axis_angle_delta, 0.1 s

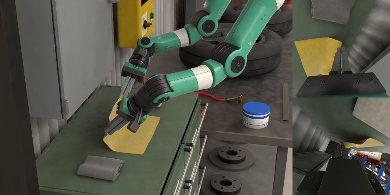R 468 72 1013, 39 80 -46, -91 27 -30, 2. L 507 295 1011, 57 -43 -70, 81 12 58, 2. Base. Camera 463 1582 1693, -5 -91 -41, -100 6 -2

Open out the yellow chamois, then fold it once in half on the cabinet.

right position: -1.3 0.4 1.1; rotation: -0.29 -0.87 0.41 4.9
left position: -1.0 0.3 0.9; rotation: 0.21 -0.63 -0.75 3.4; gripper: 0.4
base: 0.0 0.0 0.0
